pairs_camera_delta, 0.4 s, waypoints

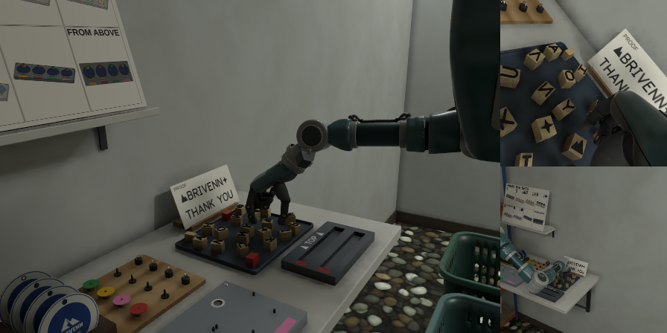R 39 120 924, 2 96 29, -98 -4 20, 29, tips 15 16 124, 15 77 126, 6 43 75, -10 40 66, -21 39 60. Base. Camera 412, -3 -96 -29

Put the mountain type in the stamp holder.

position x=-1 y=+4 z=+1 rotation rx=+0.1 ry=-0.4 rz=-0.5 grip=-4 thumb thumb_x=+0 thumb_y=+4 thumb_z=+0 index index_x=+0 index_y=-3 index_z=+0 middle middle_x=+1 middle_y=+0 middle_z=+0 ring ring_x=+0 ring_y=-1 ring_z=+0 little little_x=+1 little_y=+0 little_z=+0 | base forward=+0 left=+0 turn_left=+0.0
